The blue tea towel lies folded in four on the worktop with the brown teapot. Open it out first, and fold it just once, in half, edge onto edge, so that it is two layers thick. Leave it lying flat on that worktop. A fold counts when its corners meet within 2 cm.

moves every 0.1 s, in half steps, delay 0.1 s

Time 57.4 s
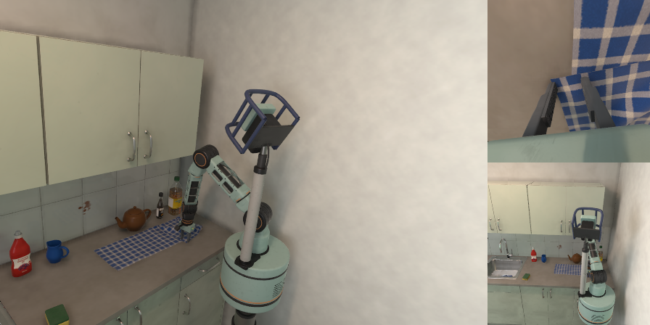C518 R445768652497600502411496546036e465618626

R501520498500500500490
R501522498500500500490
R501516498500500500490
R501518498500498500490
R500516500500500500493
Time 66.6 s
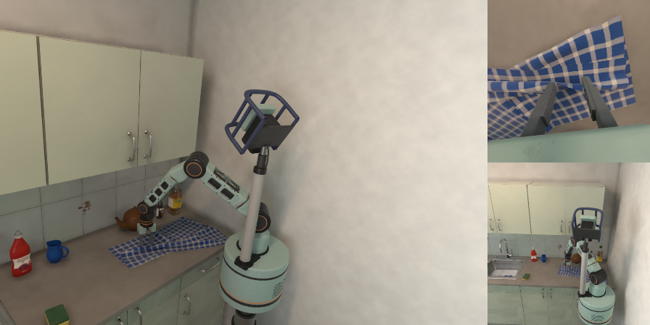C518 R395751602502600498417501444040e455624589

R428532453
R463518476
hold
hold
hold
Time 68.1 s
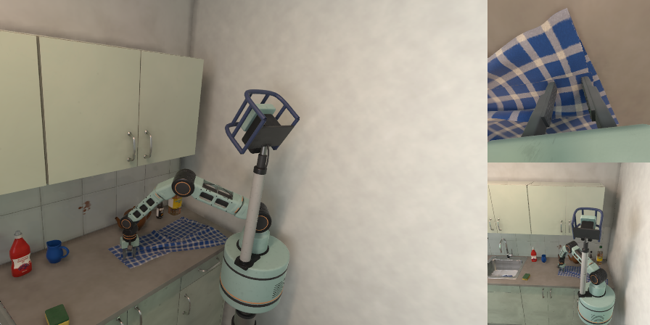C518 R381768595500600500415500448036e447641585

R502512501501500498490
R504514501501500498490
R503512499500500500491
R504512501
R502510501500500500495
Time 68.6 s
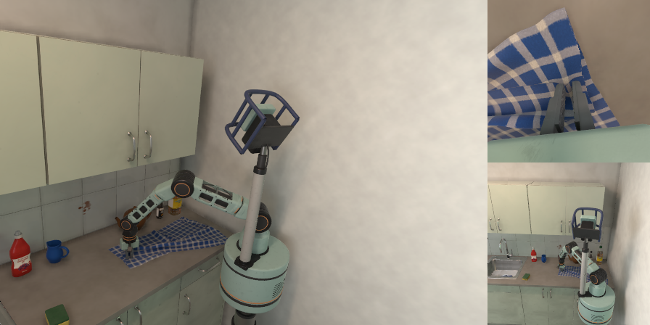C518 R381770595500600500415500448007e446642585

R502512501
R500508500
R502510501
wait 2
R502486501
R502466501501500498540
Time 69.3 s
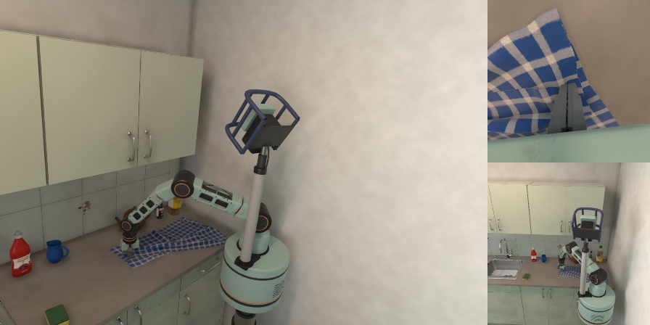C518 R381770595500600500415500447000e446643585

R500456500501500498540
R501458498500500500540
R500472500500500500540
R502482501500500500533
R502488501
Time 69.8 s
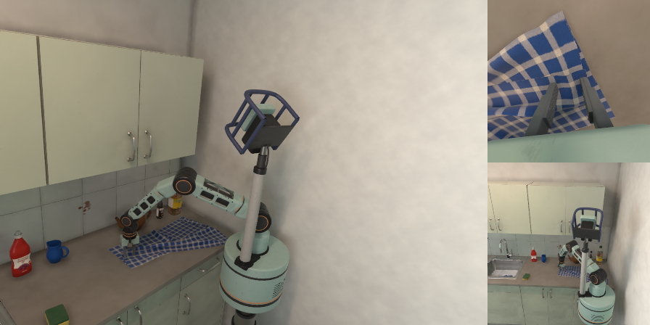C518 R381764595500600500415500447042e448638585

hold
R500496500
hold
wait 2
R505516503500494500500
R511532505500488500500
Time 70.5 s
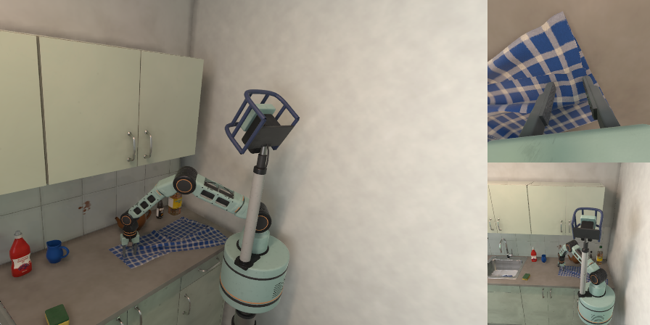C518 R381762595500600500415500447042e449637585

R513540506500488500500
R507532504500492500493
R504522501
R504518501500500500490
R502516501501500498490
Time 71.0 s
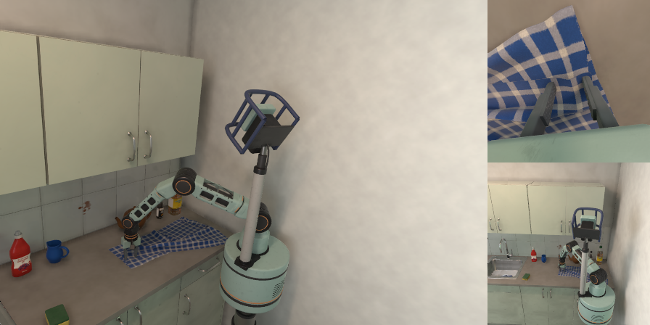C518 R382768596500600500418500442036e447639586

R504516501501500498490
R503514499499500497492
R503514499498500499490
hold
R502510501500500500497
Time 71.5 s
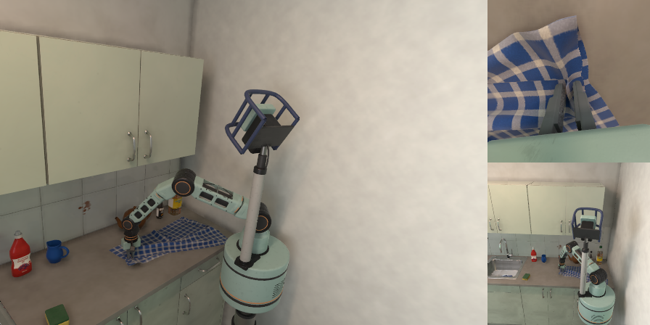C518 R382770596500600500418500442010e447641586

R502514501
R502512501501502498495
R502514501
R503514502
hold
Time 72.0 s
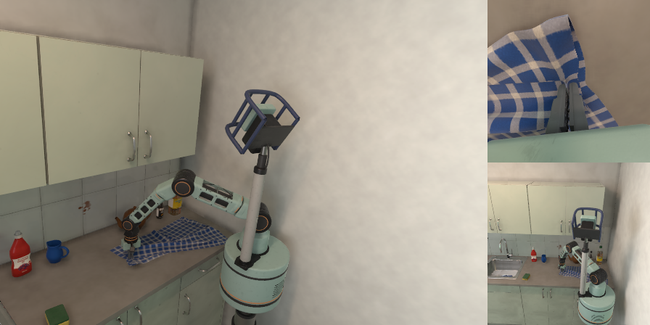C518 R382770596500600500418500442002e447641586

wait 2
R508482496501498498500
R515448488
R523412477500494500500
R528394468500492500500
R522420474500492500500
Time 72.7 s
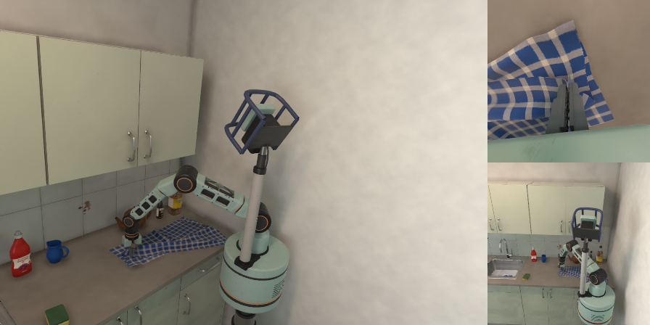C518 R385761594500600500419500441002e449635585

R513458484
hold
hold
hold
hold
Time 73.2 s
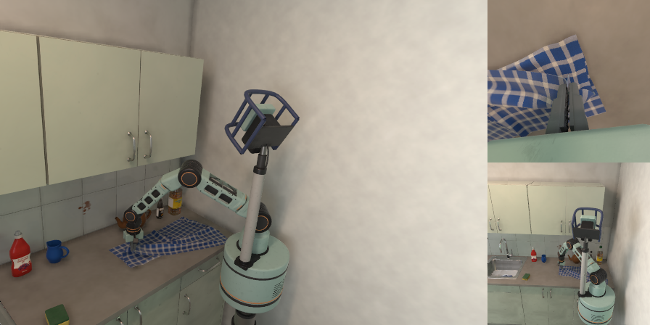C518 R387754591500600500421501439002e454627583

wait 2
R518464481500496500500
R536430459500490500500
R554408437500486500500
R566414426500486500500
R572436416500486500500
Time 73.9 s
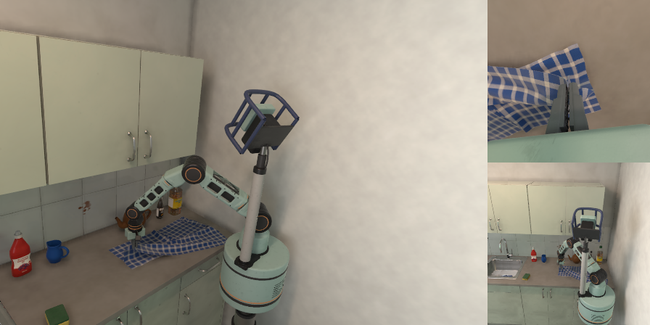C518 R392745586500600500424500435002e459619580

R579458409500486500500
R584488405501486498500
R583516404499486497500
R577546409499486497500
R571568418500486500500
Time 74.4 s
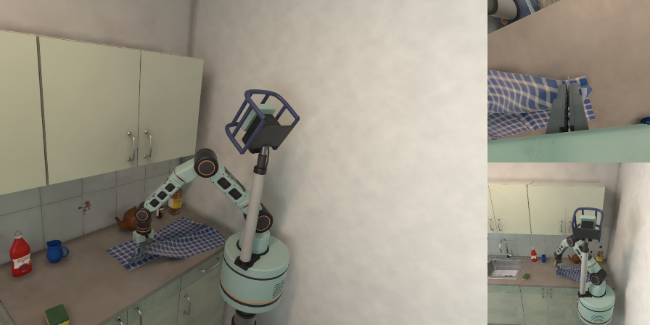C518 R409739565500600500431501427002e472608569

R563588429500486500500
R554598437500486500500
R543604449500488500500
R535600461500490500500
R525584473
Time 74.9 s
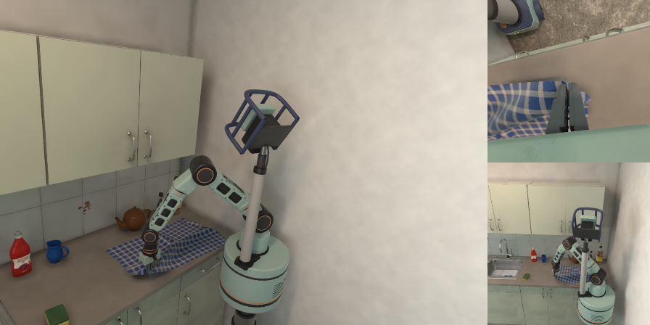C518 R420756552501600501438501421002e469615561

R517564482
R508538491
hold
hold
hold
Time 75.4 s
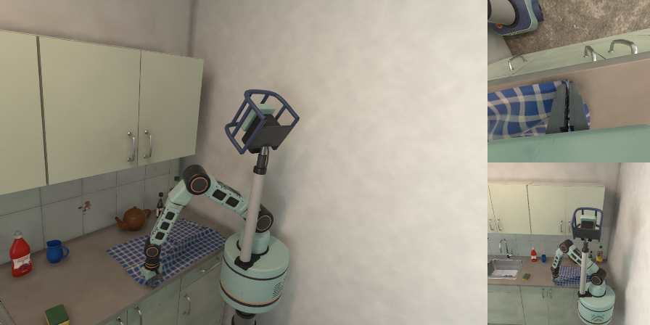C518 R424768548501600501440501420002e464623557

R500500500
hold
R500496500499500502538
R500490500
R500484500
R500482500
R501474498
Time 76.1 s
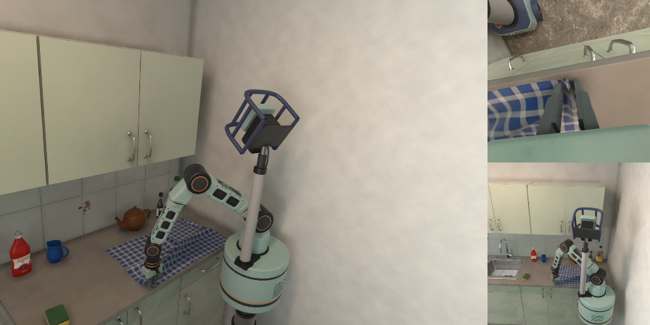C518 R424767548500600500440500420029e464622558

R503460495
R504444493
R504436493
R502444497
R500464500
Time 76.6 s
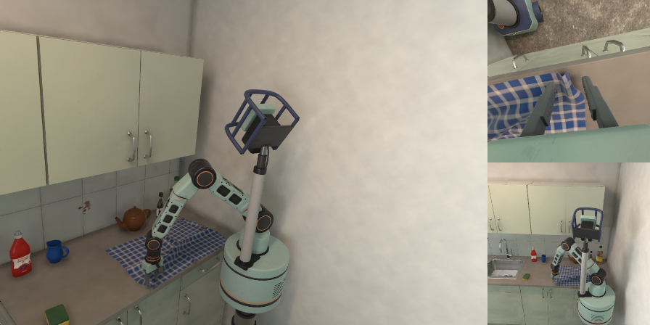C518 R424757547500600500440500420041e469616558

hold
R500496500
hold
hold
R469494530501492503500
R437488559503484507500
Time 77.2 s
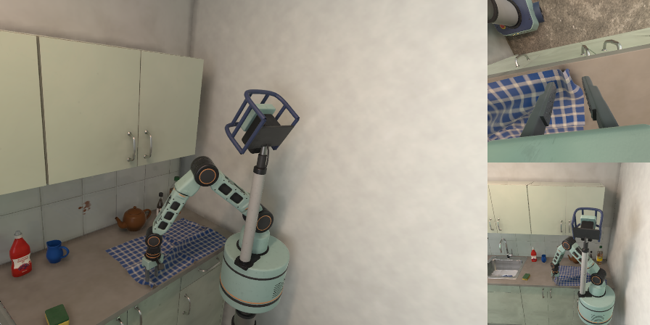C518 R424754547499600500441500419041e471613559

R410486585505478511500
R403490592506476513505
R402494591506476513500
R401498592506476513509
R401500592504476512500
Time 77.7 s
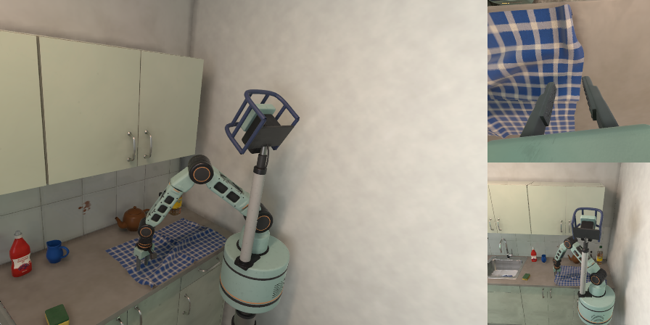C518 R406752564492600503454499411041e466615568

R401500592504476512512
R402502591506476513500
R402502594505478515503
R403504592505478515500
R403506592505478515500
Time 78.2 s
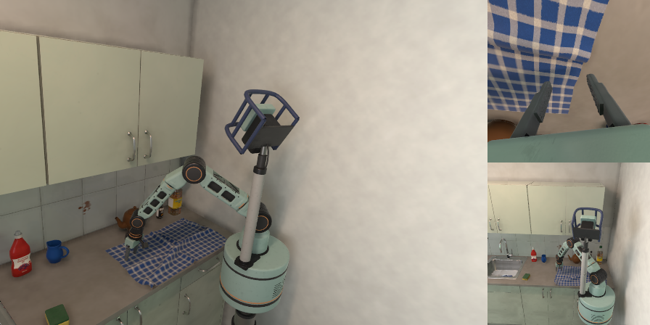C518 R385753583482598504470498405056e458621582

R403512592506476513500
R403516589506476513500
R406526589504476512500
R414532580504478512500
R441528557503484509500
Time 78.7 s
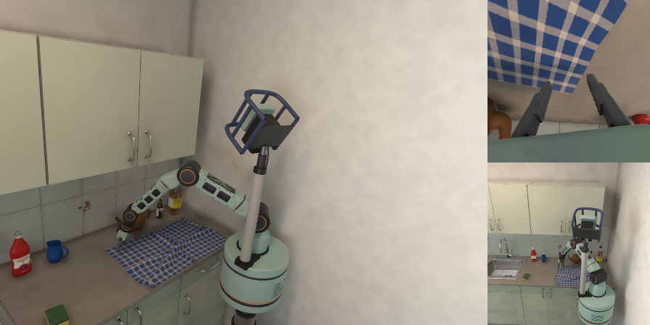C518 R364756603473596503487500401056e450632597

hold
hold
R500498500
hold
hold
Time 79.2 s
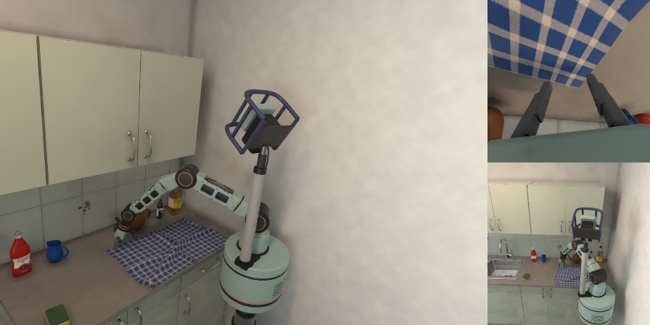C518 R358759608469595503492501400056e448639603

R501518498
R501536498
R500544500
R496536499
R478520497
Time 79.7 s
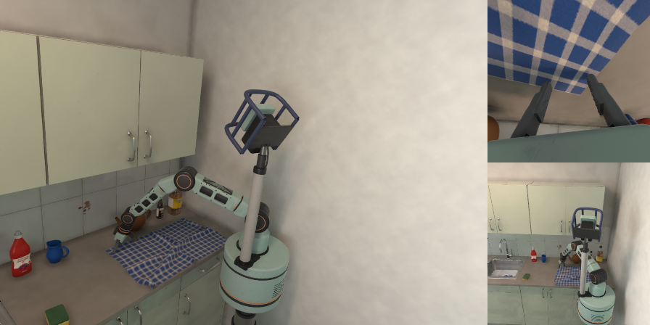C518 R358765608470595503492501400056e446642603

R458508494
R441504492
R435504490
R433504492
R435504493
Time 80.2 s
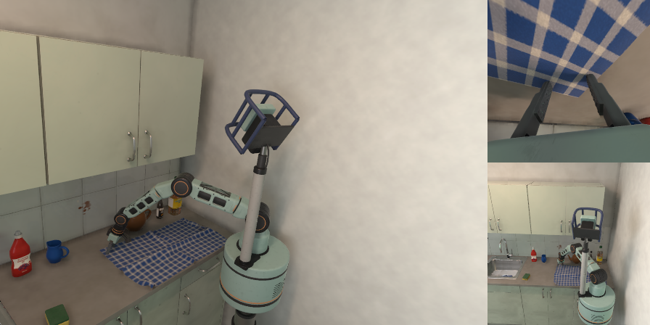C518 R349766607470595503492500400055e444651603

R453504495
R476502496
R494490498
R498474499
R498452499
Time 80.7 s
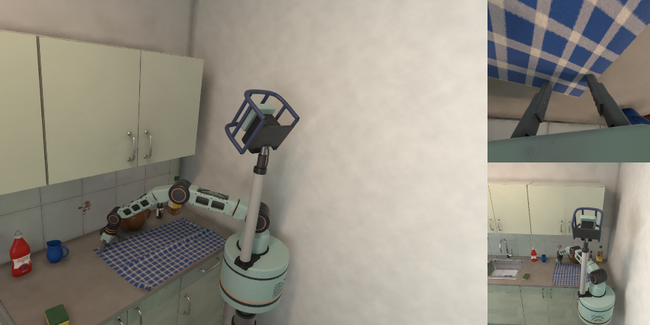C518 R341765606470595503492500400056e441661602

R500438500
R500450500
hold
hold
hold
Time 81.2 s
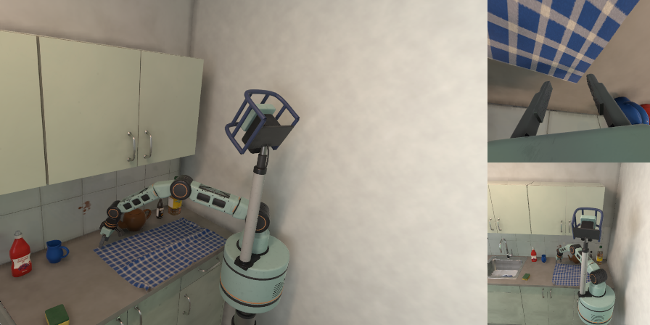C518 R341757606469595503492501400056e443654601

R538492525500506500500
R576486552500514500500
R606482579498520499500
R612486588498520499500
R611492590498520499500
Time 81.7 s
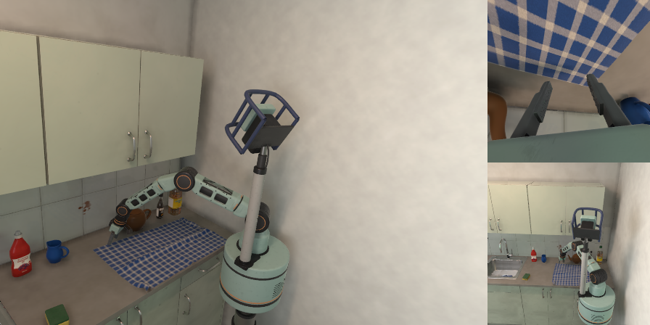C518 R355754617470595505483500401056e448639606

R607496592499520497500
R607494595499522497500
R605496598499522497500
R604498597499522497500
R601498598499520497500
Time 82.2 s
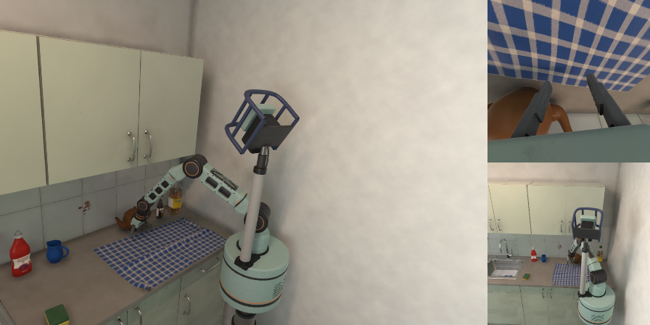C518 R376754634472595509470500405056e455628613

R599500601499520497500
R598502603500520500500
R596502604500520500500
R596502604501520498500
R593502607499522497500
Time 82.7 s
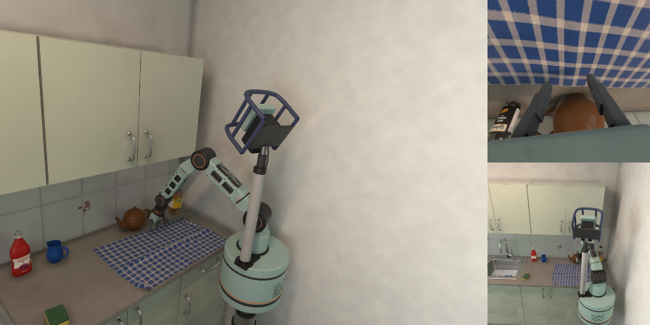C518 R398754658474596513455500411056e465620627

R591504608499522497500
R590508610498522499500
R589510612498520499500
R586520609500520500500
R577528601501518498500
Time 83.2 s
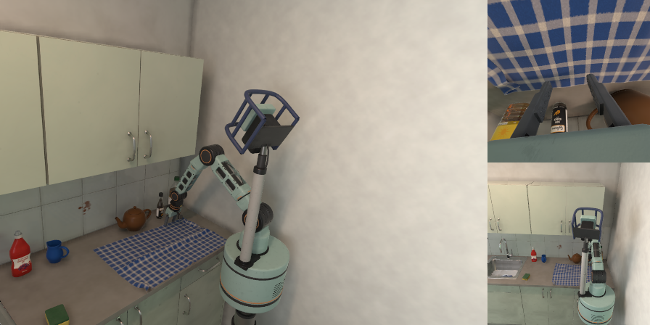C518 R416756679477596516442500418056e472619639

R552524570501514498500
R526512537
hold
hold
hold
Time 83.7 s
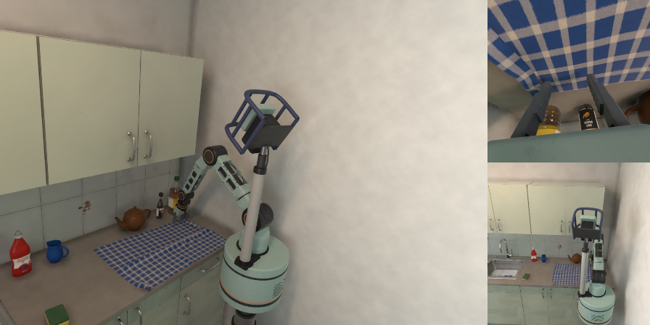C518 R424759691479596518436501423056e476621648

R500520500
R501536498
R501544498
R498536503
R480520520
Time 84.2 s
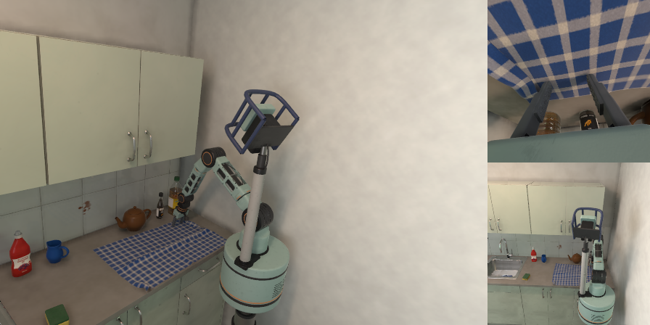C518 R424765691479596518436501423056e474625649

R459510537
R444504552
R442504555
R457504539
R478502522
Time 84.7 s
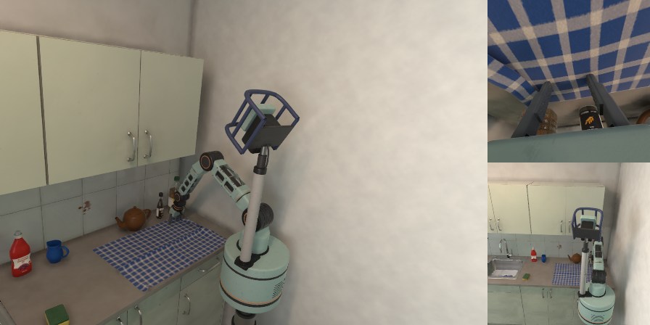C518 R415766699479596518437500423055e472631652

R493490507
R499474502
R499452502
R500438500
R500450500
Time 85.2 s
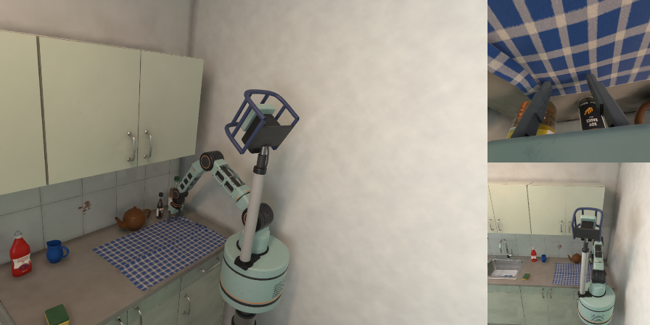C518 R413761701479596518437501423056e472631652

hold
hold
hold
R521494526502502501487
R541494554503502502478
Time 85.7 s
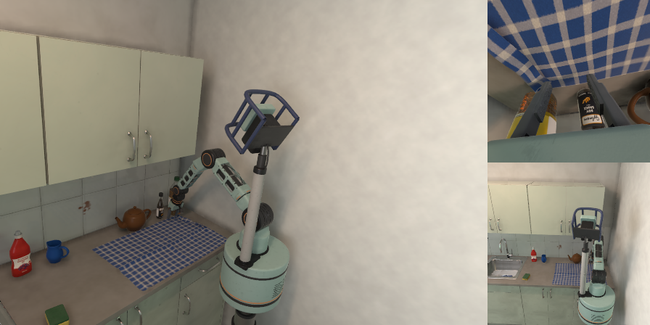C518 R413757701479596518436501423056e474627651

R560502576506504502500
R562510577506504502500
R544512553
hold
R508502510
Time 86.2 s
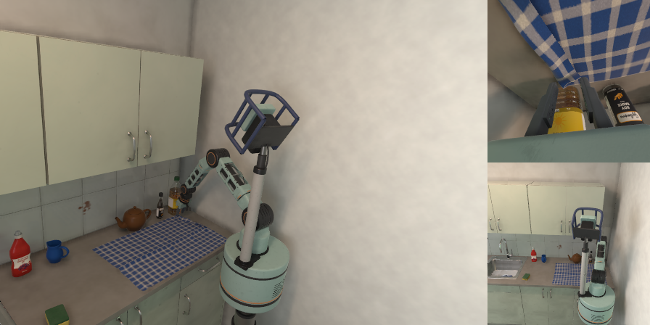C518 R424758714479595522435503424034e480628658

hold
hold
hold
hold
hold
R509512489493510496497
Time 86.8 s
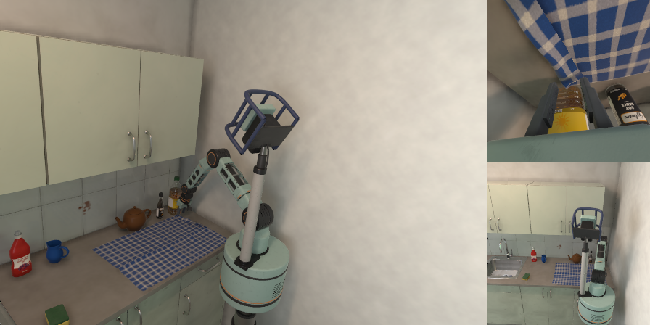C518 R424758714479595522435503424034e480628658

R519528482488520492496
R520540477485522490500
R517544482488520492500
R511540491492512494500
R505534496497506498493
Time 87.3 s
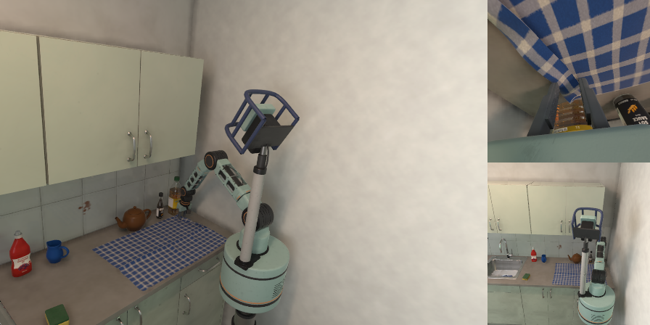C518 R427765711486598517426501433030e477631658

R501522498
R500514500500500500492
R500506500
R499504502500500500494
R498506499
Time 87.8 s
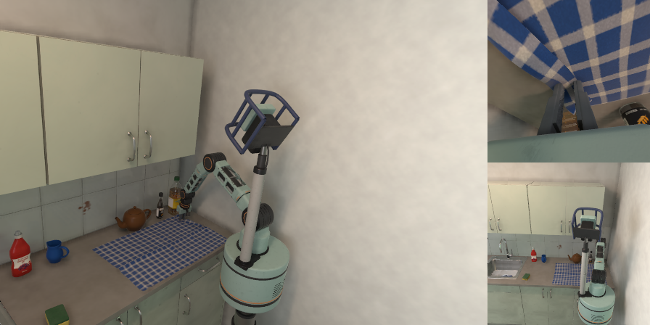C518 R428769711487598516425501434010e476635659

R499506502500500500493
R500506500
R499506502
hold
hold
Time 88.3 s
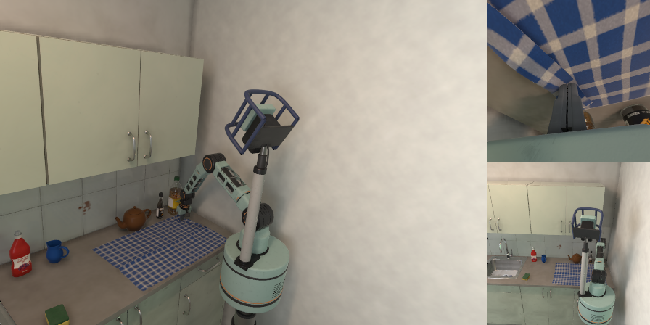C518 R427770711487598516425501434000e475636659

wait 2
R523464491497504498520
R547430483493506496536
R580416474492508494500
R596434467492508494500
R574464475494506494500
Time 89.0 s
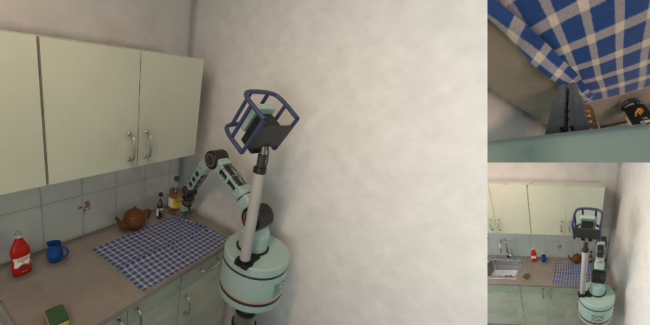C518 R433762709489598514423500436011e480628658

R540484486
hold
R504500498498500499500
hold
hold
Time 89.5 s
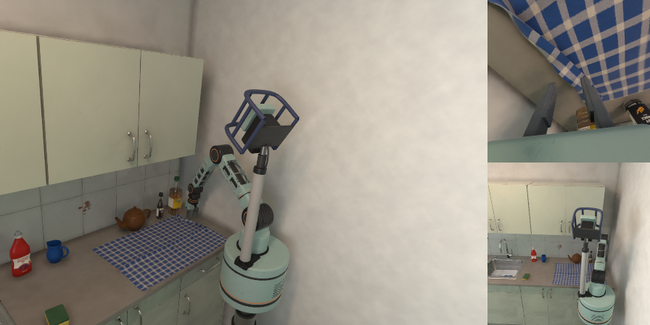C518 R443757706492599511422501438036e484621656

hold
hold
R509502497504490493500
R519504493510480488500
R524504489515470481500
R523504491517466478500
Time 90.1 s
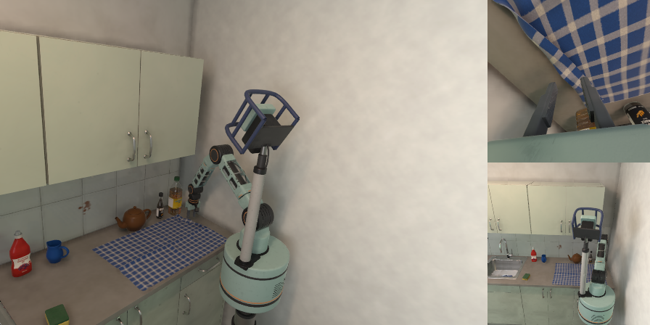C518 R444758705494599513425504434036e483621655

R519502493518464476500
R516504494518464476500
R515502495518464476500
R515504495517466478500
R518504495517466478500
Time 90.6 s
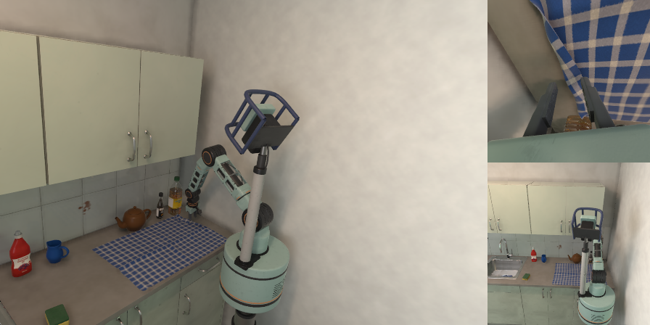C518 R448759704505597525446524419036e474622645

R518508495517466478500
R520514492515472481500
R520520492512478486500
R516526494
R511526498
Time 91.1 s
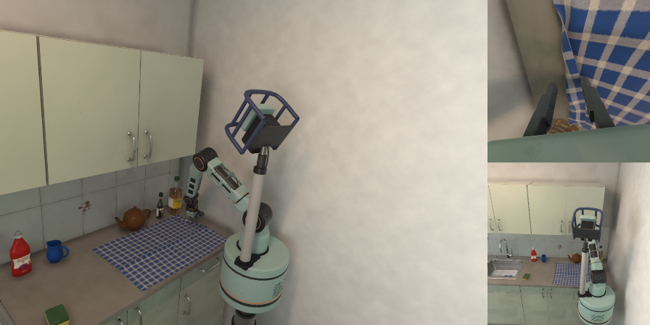C518 R452761703512592537470539413036e464625634

R506518506
R506510513
R507502519
R506500521500500500491
R504502512
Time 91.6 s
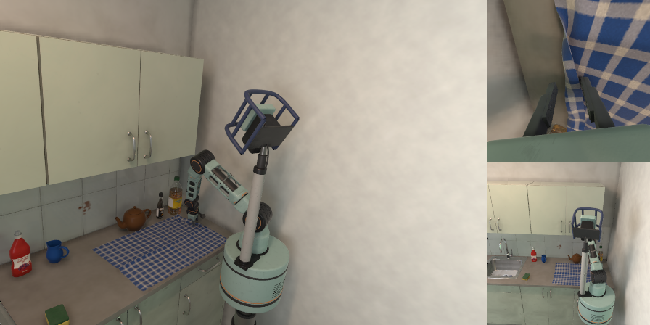C518 R454765704512591539472541413036e462629634

R502504504500500500482
R501508496
R498510492500500500491
R497512491
R497512491500500500495
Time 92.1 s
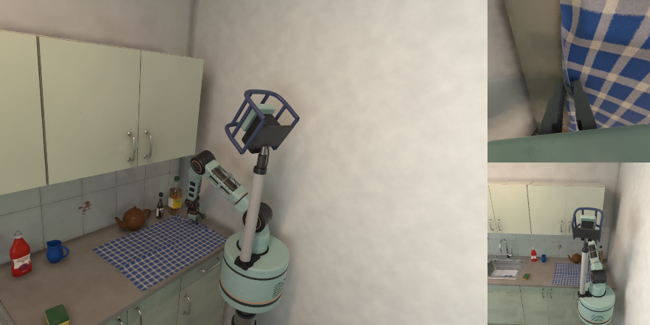C518 R454766705512591539472541413010e462630635

R497514491500500500495
R497514491
R498510492
hold
hold
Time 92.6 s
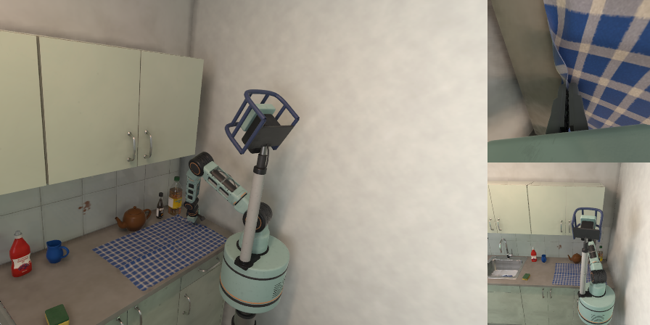C518 R453769703512591539472541413002e460632634

hold
hold
R505480503494508506500
R512460508489516509500
R521446519483524515500
R530454524479528517500
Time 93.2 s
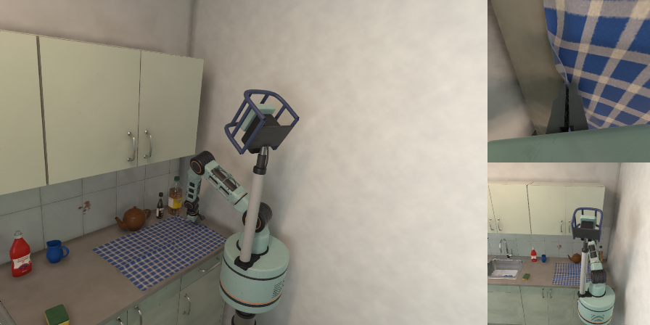C518 R454766703512593536468538413002e463629637

R531482530475530520500
R532512531475530520500
R526536527478528519500
R519548518483522515500
R509536508489514509500
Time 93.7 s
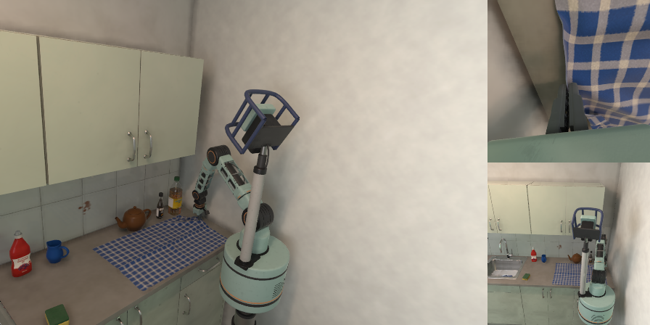C518 R460764709505598519447519418002e482623656

R505520503
hold
hold
hold
R500496500500500500522
R501492498
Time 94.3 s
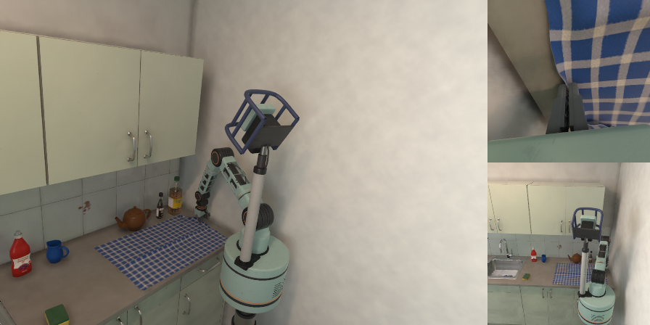C518 R461769710502599514441512420002e486627662

R501488498
R502486501
R509480511
R519472522
R519456522
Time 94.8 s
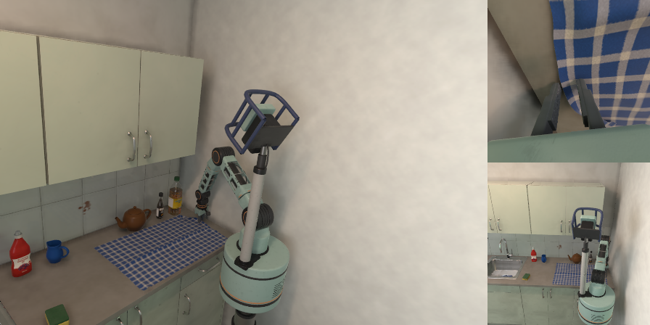C518 R462766711502599514441513420024e487625662

R512448515
R504456505
hold
hold
hold
